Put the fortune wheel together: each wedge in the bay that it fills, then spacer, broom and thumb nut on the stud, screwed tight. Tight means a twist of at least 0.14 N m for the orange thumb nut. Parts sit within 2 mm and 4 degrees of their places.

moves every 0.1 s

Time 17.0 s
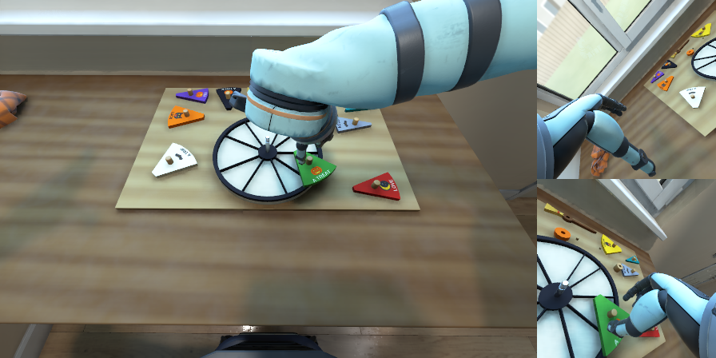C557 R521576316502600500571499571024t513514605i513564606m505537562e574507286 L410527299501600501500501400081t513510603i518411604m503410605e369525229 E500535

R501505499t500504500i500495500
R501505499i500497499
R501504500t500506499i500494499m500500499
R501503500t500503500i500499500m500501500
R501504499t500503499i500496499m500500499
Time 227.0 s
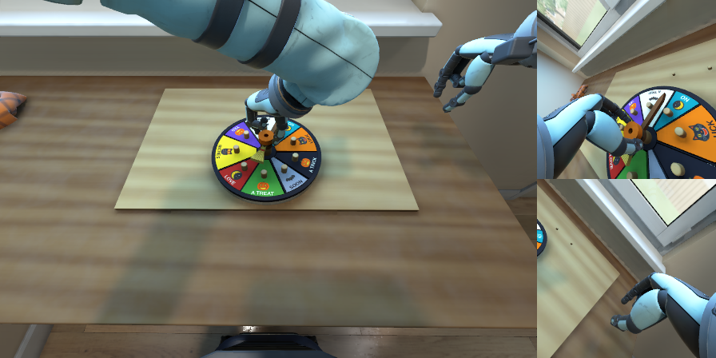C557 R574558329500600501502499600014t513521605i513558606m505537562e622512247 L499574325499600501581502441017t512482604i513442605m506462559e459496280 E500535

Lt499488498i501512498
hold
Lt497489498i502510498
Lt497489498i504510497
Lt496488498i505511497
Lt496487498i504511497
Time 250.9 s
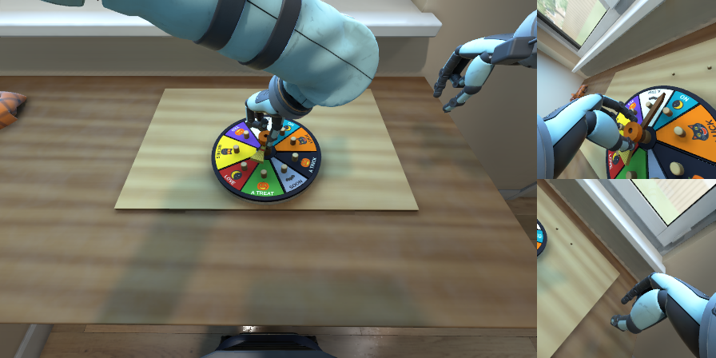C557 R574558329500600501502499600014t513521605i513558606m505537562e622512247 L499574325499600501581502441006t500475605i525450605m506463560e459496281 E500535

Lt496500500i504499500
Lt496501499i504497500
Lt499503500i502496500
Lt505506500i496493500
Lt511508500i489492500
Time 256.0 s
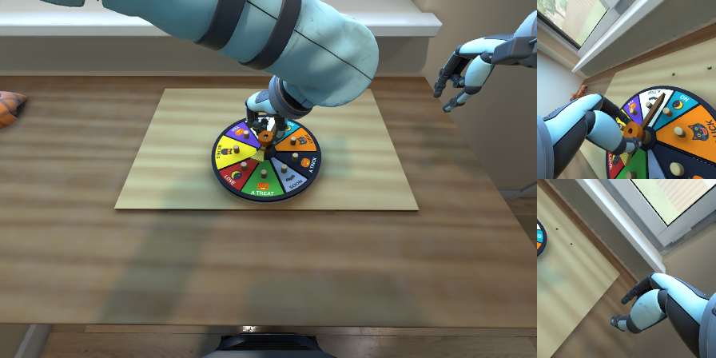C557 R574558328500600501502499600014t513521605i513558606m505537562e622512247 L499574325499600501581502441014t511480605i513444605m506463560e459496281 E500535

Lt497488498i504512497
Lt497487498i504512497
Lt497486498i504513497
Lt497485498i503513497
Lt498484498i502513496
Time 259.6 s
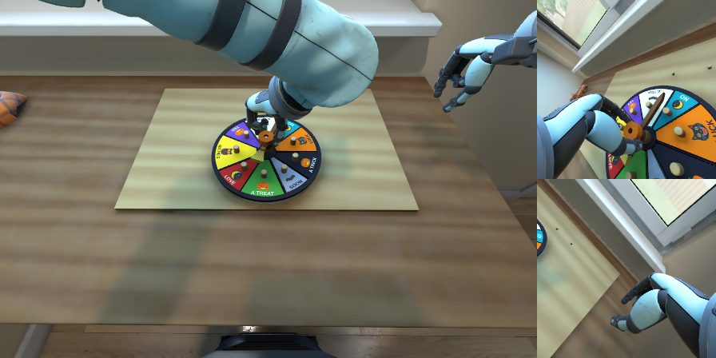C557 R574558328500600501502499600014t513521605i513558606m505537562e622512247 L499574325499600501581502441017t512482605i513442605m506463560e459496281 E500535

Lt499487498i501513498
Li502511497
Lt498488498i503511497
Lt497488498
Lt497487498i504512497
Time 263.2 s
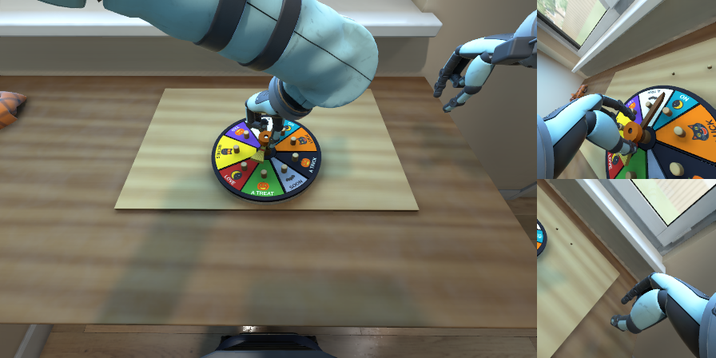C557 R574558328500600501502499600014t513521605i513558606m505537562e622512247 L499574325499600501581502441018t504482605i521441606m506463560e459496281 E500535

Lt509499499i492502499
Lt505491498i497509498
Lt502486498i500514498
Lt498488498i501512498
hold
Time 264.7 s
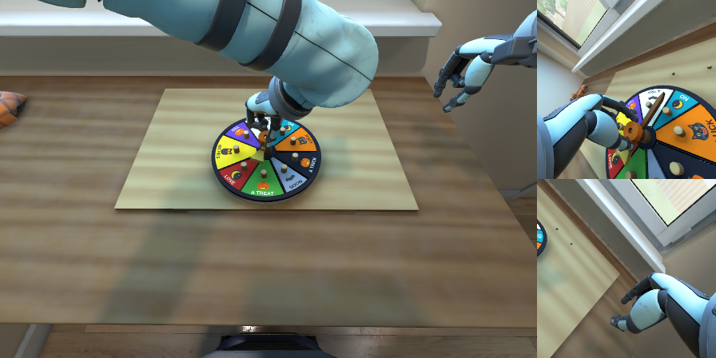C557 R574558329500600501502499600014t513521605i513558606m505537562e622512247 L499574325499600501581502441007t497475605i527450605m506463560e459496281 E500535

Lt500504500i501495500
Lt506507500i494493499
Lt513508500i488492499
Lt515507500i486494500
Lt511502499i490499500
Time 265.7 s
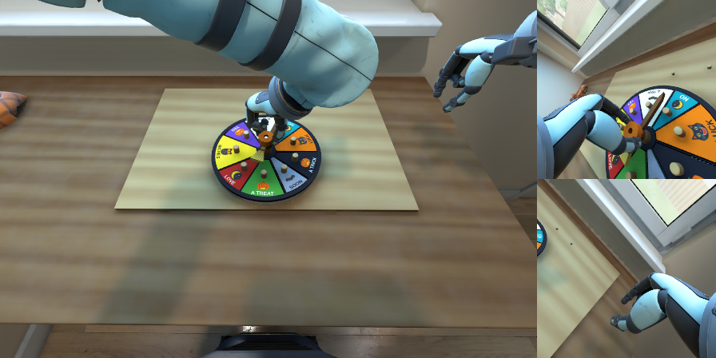C557 R574558328500600501502499600014t513521605i513558606m505537562e622512247 L499574325499600501581502441014t511480605i513444606m506463560e459496281 E500535

Lt497488498i504512497
Lt496487498
Lt496486498i504512497
Lt497485498i503513496
Lt498485498i502514496
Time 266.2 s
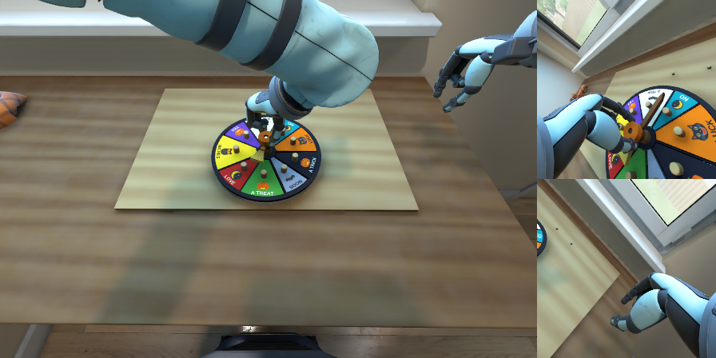C557 R574558329500600501502499600014t513521605i513558606m505537562e622512247 L499574325499600501581502441010t503478605i521447605m506463560e459496281 E500535

Lt500485498i500513496
Lt502485499i499513497
Lt496499500i504500500
Lt495501499i504497500
Lt497503500i503496500
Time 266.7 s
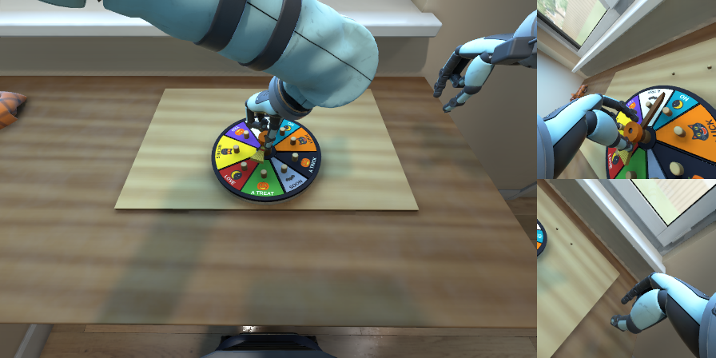C557 R574558329500600501502499600014t513521605i513558606m505537562e622512247 L499574325499600501581502441007t496475604i527448605m506463560e459496281 E500535

Lt503506500i498493500
Lt511508500i491492500
Lt515508500i486493500
Lt513504500i488497500
Lt508498499i493504499
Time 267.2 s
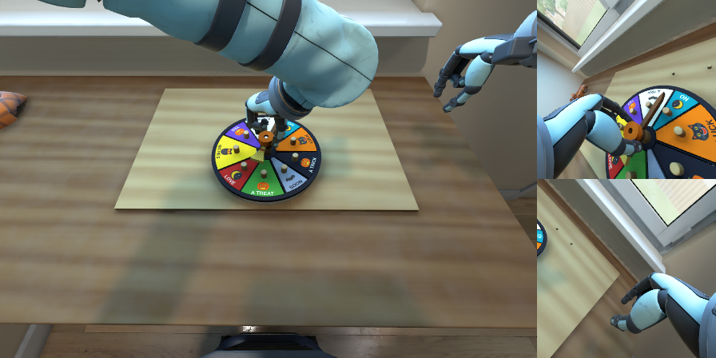C557 R574558328500600501502499600014t513521605i513558606m505537562e622512247 L499574325499600501581502441020t510484605i515440605m506463560e459496281 E500535

Lt504490498i498511498
Lt502486498i500514498
Lt498488498i501512498
Li502511497
Lt497488498i503511497
Lt497487498i504512497
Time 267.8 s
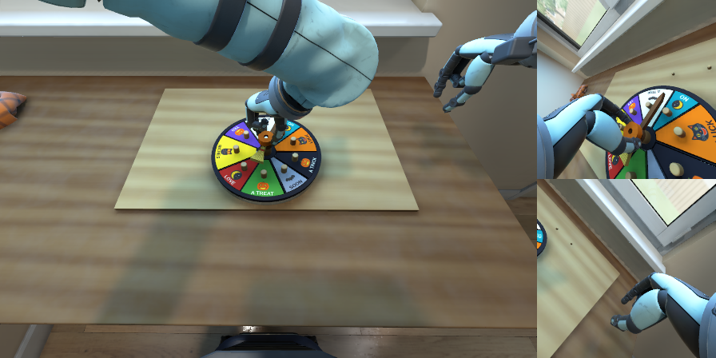C557 R574558328500600501502499600014t513521605i513558606m505537562e622512247 L499574325499600501581502441014t510480605i514445605m506463560e459496281 E500535

Lt497486498i505512497
Lt497485498i504513497
Lt498485498i503513496
Lt499485498i501514496
Lt501485498
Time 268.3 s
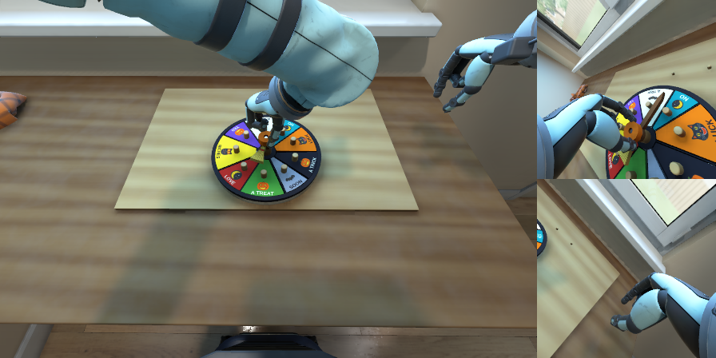C557 R574558329500600501502499600014t513521605i513558606m505537562e622512247 L499574325499600501581502441008t501476605i524448605m506463560e459496281 E500535

Lt496498500i503501500
Lt495501500i503498501
Lt496502500i503496501
L499499499t501504500i500495500
Lt508507500i494492499
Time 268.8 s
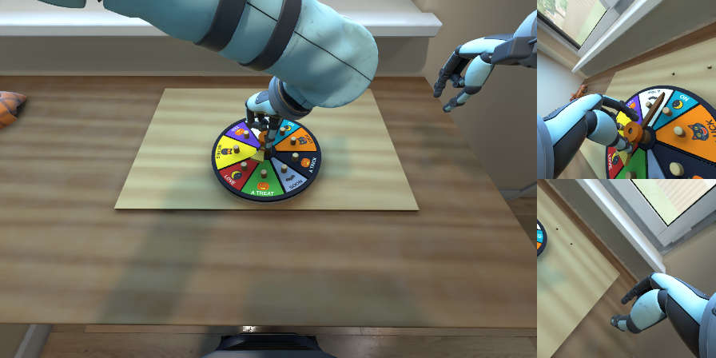C557 R574558329500600501502499600014t513521605i513558606m505537562e622512247 L499575325499600501581502441010t495477605i528447606m506463560e459496281 E500535

Lt514508500i488492499
Lt514507500i486494500
Lt510501499i491501500
Lt505493499i496508499
Lt503487498i500514498
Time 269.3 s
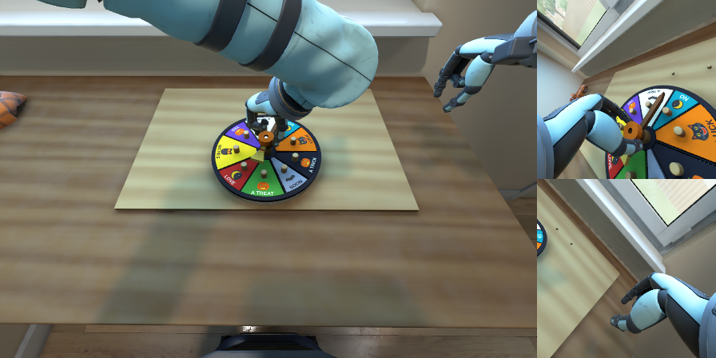C557 R574558328500600501502499600014t513521605i513558606m505537562e622512247 L499575325499600501581502441017t512482604i513442605m506463560e459496281 E500535

Lt499487498i501513497
hold
Lt498488498i503511497
Lt497488498i504512497
Lt496487498i504512497
Lt496486498i504513497
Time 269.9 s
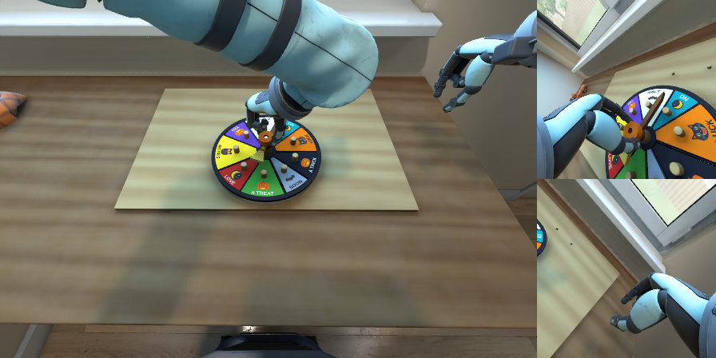C557 R574558328500600501502499600014t513521605i513558606m505537562e622512247 L499574325499600501581502441013t508479605i517445605m506463560e459496281 E500535

Lt497485498i503513497
Lt499484498i502514496
Lt501485498
Lt496497500i503503500
Lt496500500i504500500
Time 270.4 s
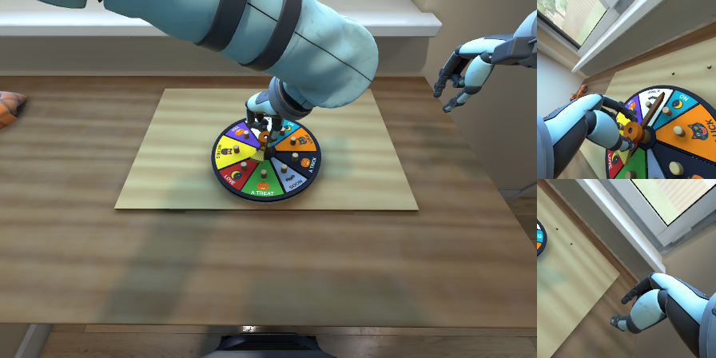C557 R574558329500600501502499600014t513521605i513558606m505537562e622512247 L499575325499600501581502441007t499475605i525449605m506463560e459497281 E500535

Lt495501499i504497500
Lt499503500i502496500
Lt504506500i496493500
Lt511508500i489492500
Lt515507500i486494500
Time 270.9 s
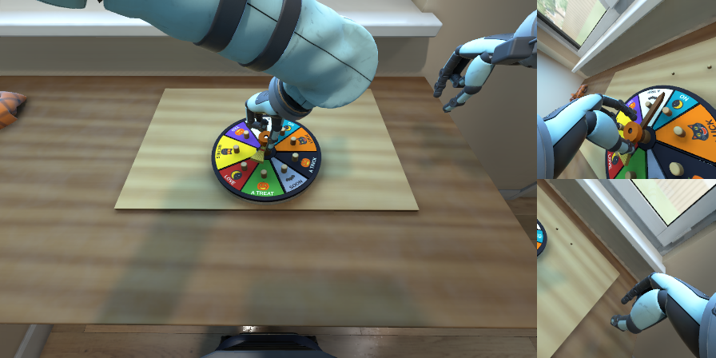C557 R574558328500600501502499600014t513521605i513558606m505537562e622512247 L499575325499600501581502441015t500480605i524443605m506463560e459497281 E500535

Lt512503500i489498500
Lt507496499i494505499
Lt503489498i498512498
Lt502486498i501514497
Lt499488498
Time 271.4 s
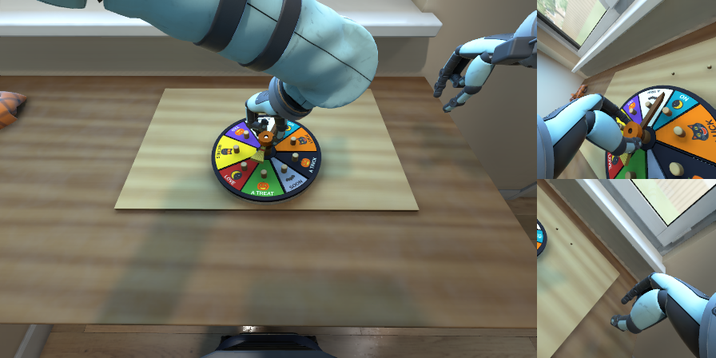C557 R574558328500600501502499600014t513521605i513558606m505537562e622512247 L499575325499600501581502441014t512480604i513444605m506463560e459497281 E500535

Lt498489498i503511497
Lt497488498i503511497
Lt497487498i504512497
Lt497487498i504513497
Lt497486498i504513497
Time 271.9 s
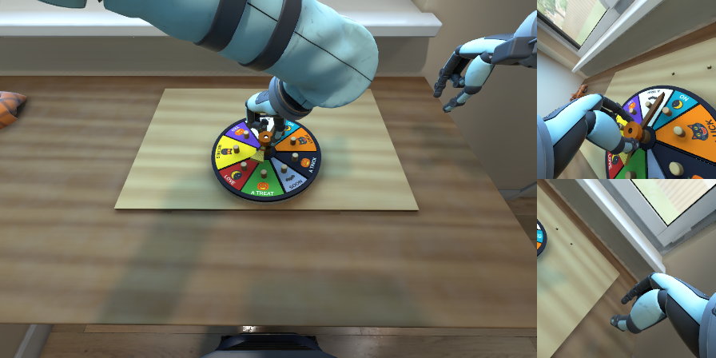C557 R574558328500600501502499600014t513521605i513558606m505537562e622512247 L499574325499600501581502441012t506479605i519446606m506463560e459496281 E500535

Lt498485498i502514496
Lt500485498i501513496
Lt502485499i499513497
Lt496498500i504501500
Lt495501500i504497501
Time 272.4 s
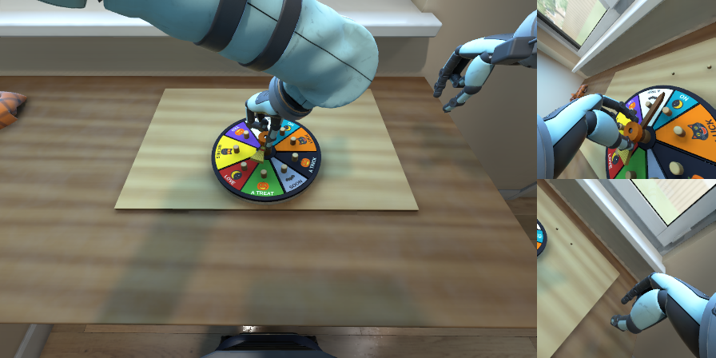C557 R574558329500600501502499600014t513521605i513558606m505537562e622512247 L499574325499600501581502441006t498475605i527450605m506463560e459497281 E500535

Lt496503500i503496500
Lt502505500i499494500
Lt509507500i492492499
Lt514508500i486493500
Lt514505500i487496500
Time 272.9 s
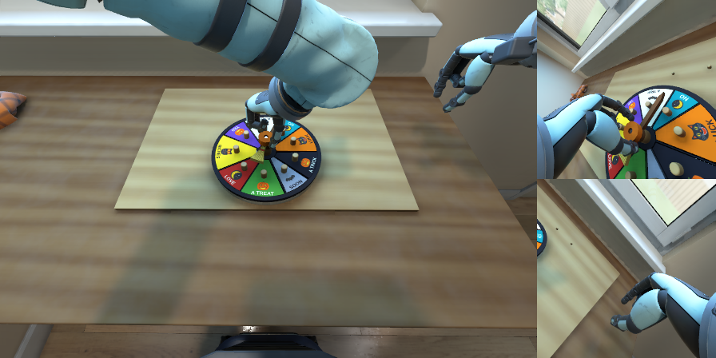C557 R574558328500600501502499600014t513521605i513558606m505537562e622512247 L499575325499600501581502441019t506483605i519440605m506463560e459496281 E500535

Lt509499499i492502499
Lt505491498i497509498
Lt502487498i500513498
Lt498488498i501512498
Li502511498
Lt498488498i503511497
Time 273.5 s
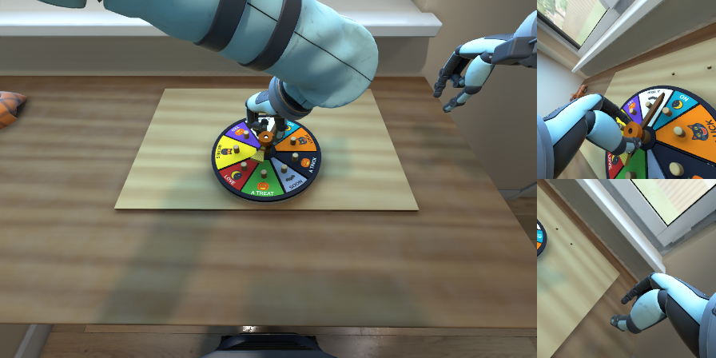C557 R574558328500600501502499600014t513521605i513558606m505537562e622512247 L499574325499600501581502441014t511480605i513444605m506463560e459496281 E500535

Lt497488498i504512497
Lt496487498i504512497
Lt497486498i504513497
Lt498485498i503513496
Lt499484498i501513496
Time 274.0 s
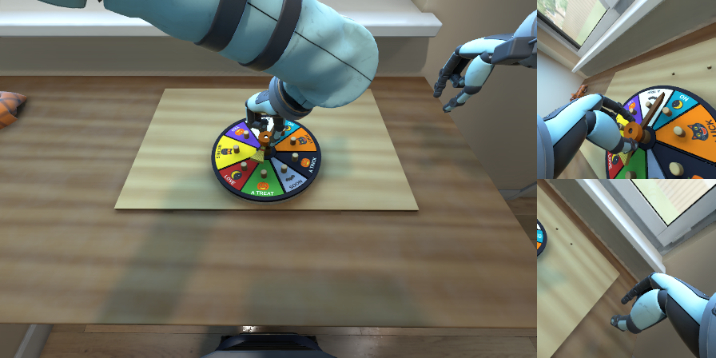C557 R574558329500600501502499600014t513521605i513558606m505537562e622512247 L499574325499600501581502441011t504478605i522447605m506463560e459496281 E500535

Li500513497
Lt496497500i503502500
Lt495500500i504499500
Lt495502500i503497500
Lt500504500i501495500
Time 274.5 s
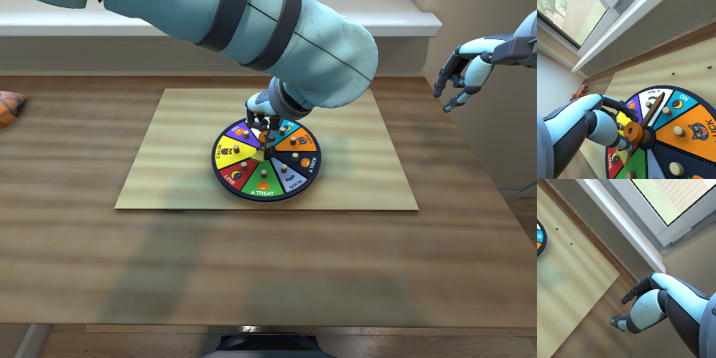C557 R574558329500600501502499600014t513521605i513558606m505537562e622512247 L499575325499600501581502441008t496476605i528449605m506463560e459497281 E500535

L499499499t507507500i495493500
Lt513508500i488492500
Lt515507500i486494500
Lt511502500i490499500
Lt506494499i495507499
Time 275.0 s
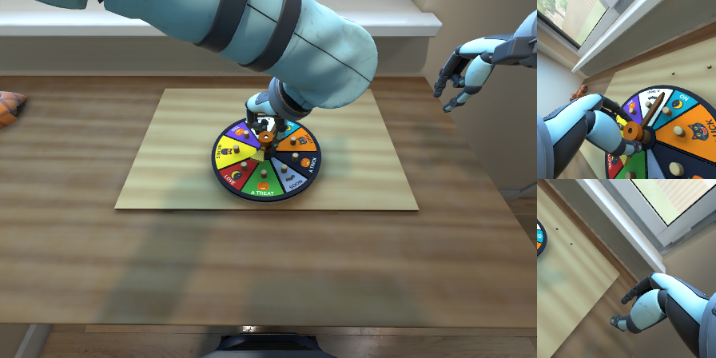C557 R574558328500600501502499600014t513521605i513558606m505537562e622512247 L499575325499600501581502441020t510484605i515440605m506463560e459497281 E500535

Lt502487498i499513498
Lt501486497i500513497
Lt498488498i502511497
Li503511497
Lt497488498i504512497
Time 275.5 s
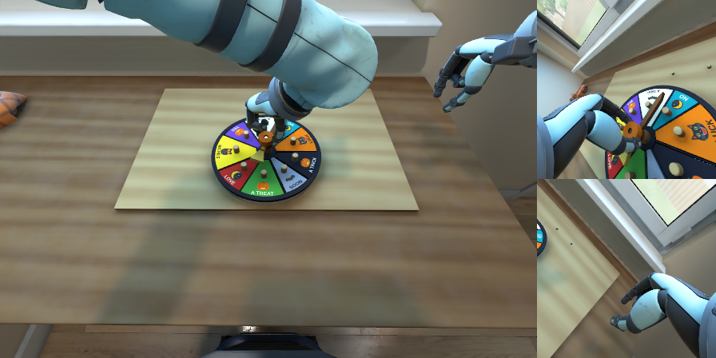C557 R574558328500600501502499600014t513521605i513558606m505537562e622512247 L499575325499600501581502441014t511480605i514444605m506463560e459497281 E500535

Lt496487498i504512497
Lt496486498i504513497
Lt497485498i503513497
Lt498484498i502513497
Li500513496
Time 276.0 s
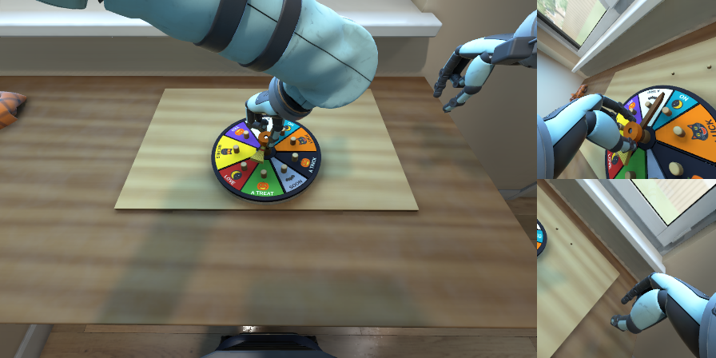C557 R574558328500600501502499600014t513521605i513558606m505537562e622512247 L499575325499600501581502441009t501476605i523448606m506463560e459497281 E500535

Lt502485498i499513496
Lt496499500i504500500
Lt495501500i504497500
Lt497503500i503496500
Lt503506500i498493500
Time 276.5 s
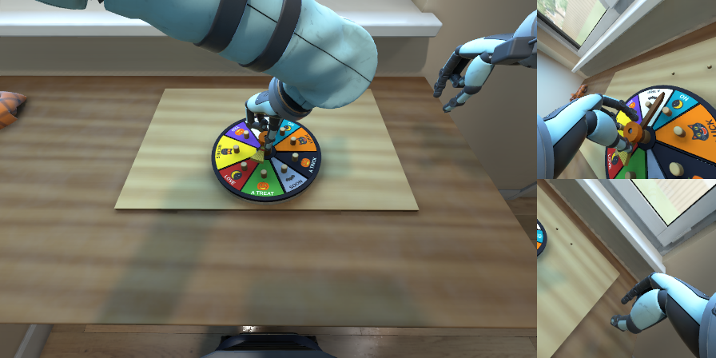C557 R574558329500600501502499600014t513521605i513558606m505537562e622512247 L499575325499600501581502441010t495477605i528447605m506463560e459497281 E500535

Lt510508500i491492500
Lt515508500i486493500
Lt513504500i488497500
Lt508497499i493504499
Lt504490498i498511498
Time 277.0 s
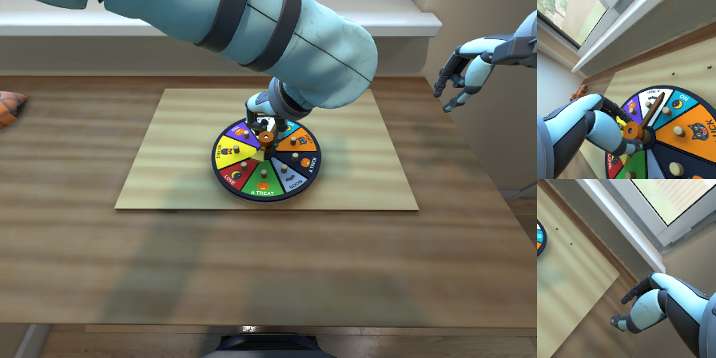C557 R574558328500600501502499600014t513521605i513558606m505537562e622512247 L499575325499600501581502441017t512482605i513442605m506463560e459497281 E500535

Lt502486498i500514498
Lt499488498i502512498
Lt498488498i502511497
Lt497488498i503511497
Lt497487498i504512497
Lt496486498i504512497
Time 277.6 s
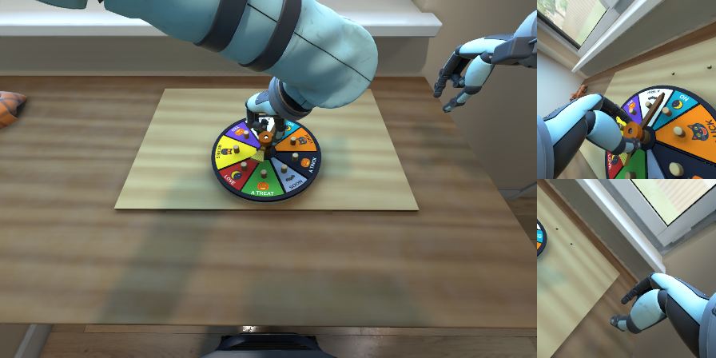C557 R574558328500600501502499600014t513521605i513558606m505537562e622512247 L499575325499600501581502441013t509480605i516445605m506463560e459497281 E500535

Lt497485498i504513497
Lt498485498i502513496
Lt500485498i501513496
Lt501485498i499513496
Lt496498500i503502500
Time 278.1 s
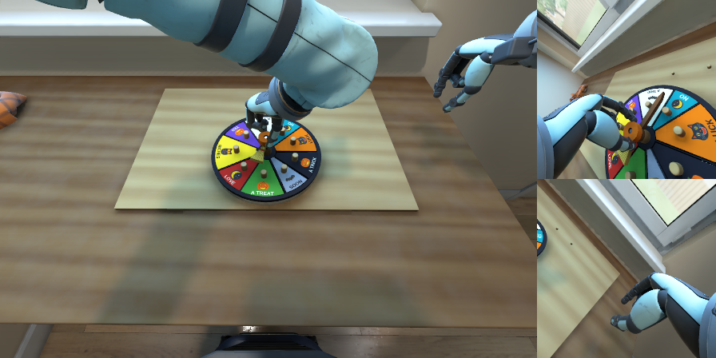C557 R574558329500600501502499600014t513521605i513558606m505537562e622512247 L499575325499600501581502441007t500475605i525450605m506463560e459497281 E500535

Lt495501500i504498501
Li503496500
Lt501504500i500495500
Lt508507500i494493499
Lt514508500i488492500
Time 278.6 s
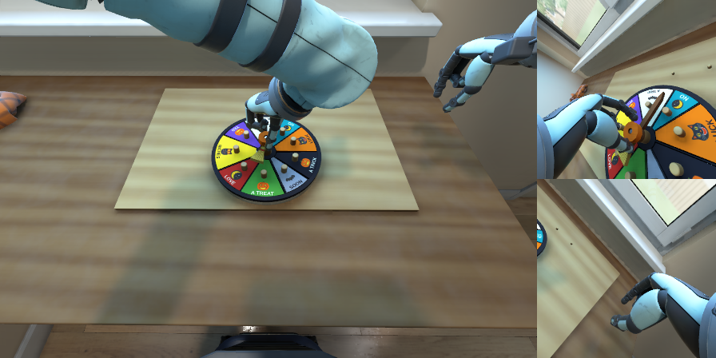C557 R574558328500600501502499600014t513521605i513558606m505537562e622512247 L499575325499600501581502441012t498478605i526445605m506463560e459497281 E500535

Lt514507500i486494500
Lt510501500i491500500
Lt505493499i496508499
Lt503487498i500514498
Lt499487497i501513497
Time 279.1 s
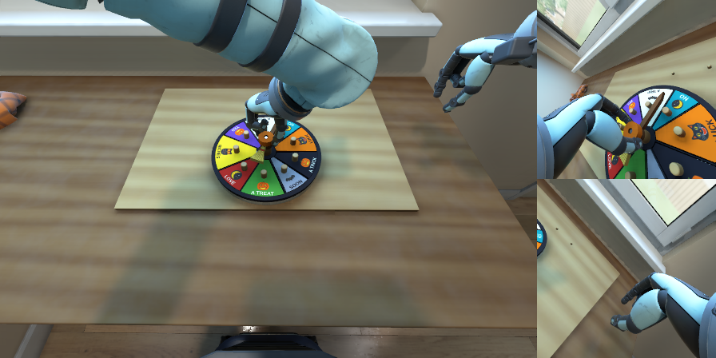C557 R574558328500600501502499600014t513521605i513558606m505537562e622512247 L499575325499600501581502441015t512481605i513444605m506463560e459497281 E500535

hold
Lt498488498i503511497
Lt497488498i504511497
Lt496487498i504512497
Lt496486498i504513497
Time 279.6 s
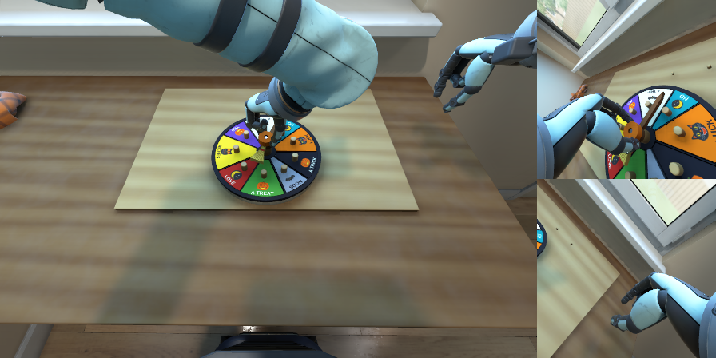C557 R574558328500600501502499600014t513521605i513558606m505537562e622512247 L499575325499600501581502441013t507479605i518445605m506463560e459497281 E500535

Lt497485498i503513497
Lt499484498i502513496
Lt501484498i500513496
Lt496496500i503502500
Lt496499500i504500500
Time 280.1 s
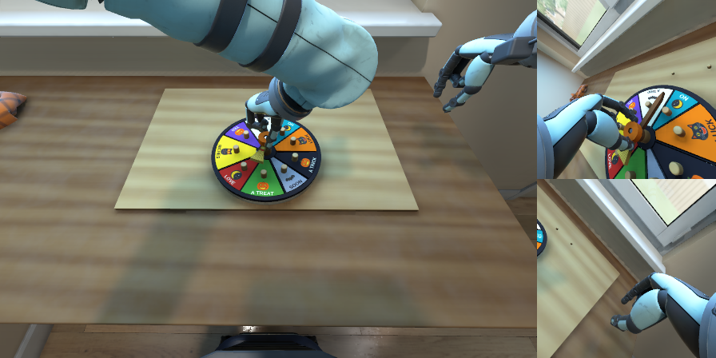C557 R574558329500600501502499600014t513521605i513558606m505537562e622512247 L499575325499600501581502441007t498475605i526449605m506463560e459497281 E500535

Lt496501499i504497500
Lt499503500i502496500
Lt504506500i496493500
Lt511509500i489492500
Lt515507500i486493500
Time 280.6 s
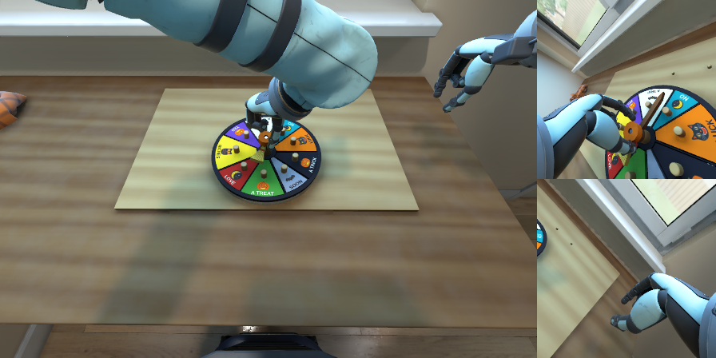C557 R574558328500600501502499600014t513521605i513558606m505537562e622512247 L499575325499600501581502441017t503481605i522441605m506463560e459497281 E500535

Lt512503500i488498500
Lt507496499i494505499
Lt503489498i498512498
Lt502486497i501514497
Lt499488498
Lt498489498i503511497
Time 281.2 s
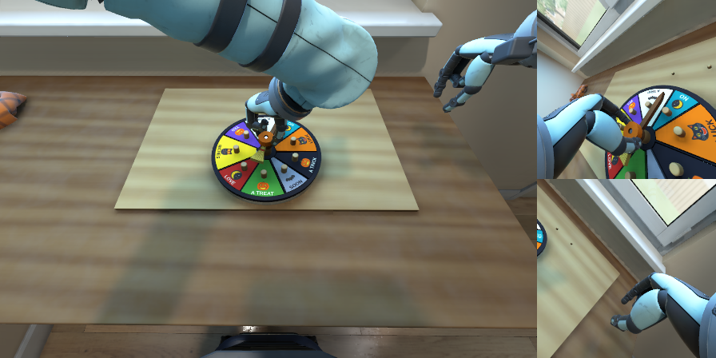C557 R574558328500600501502499600014t513521605i513558606m505537562e622512247 L499575325499600501581502441014t511480604i513444605m506463560e459497281 E500535

Lt497488498i504511497
Lt497487498i505512497
Lt496486498
Lt496485498i503513497
Li502514497
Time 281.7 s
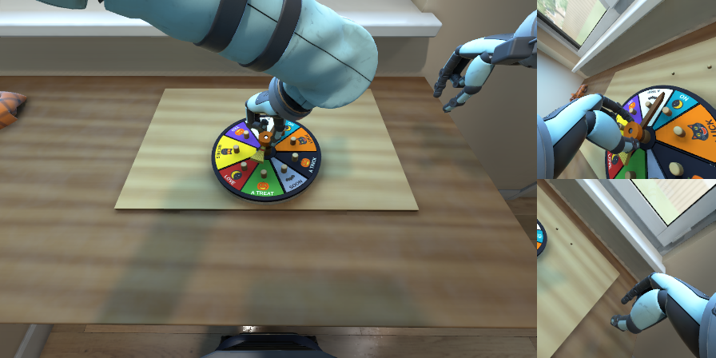C557 R574558329500600501502499600014t513521605i513558606m505537562e622512247 L499575325499600501581502442012t507479605i519446605m506463560e459497281 E500535

Lt498484498i502514497
hold
Lt493496499i504502499
Lt491499499i504497500
Lt493501499i504495500
